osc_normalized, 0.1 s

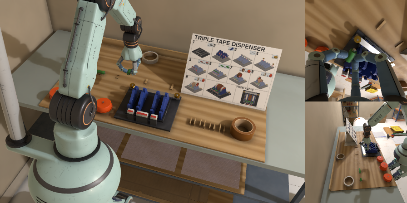R 437 -24 141, -6 -3 -100, 16 -99 2, 11, tips 0 -29 133, 6 1 133, -6 1 133. Base. Camera -612 -445 1035, 69 21 -69, 32 -95 3

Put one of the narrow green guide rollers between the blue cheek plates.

[-0.032, -0.046, 0.009, -0.015, 0.023, -0.108, 1.00, 0.000, 0.000, 0.000, 0.000, 0.000, 0.000, 0.000, 0.000, 0.000, 0.000, 0.000, 0.000]
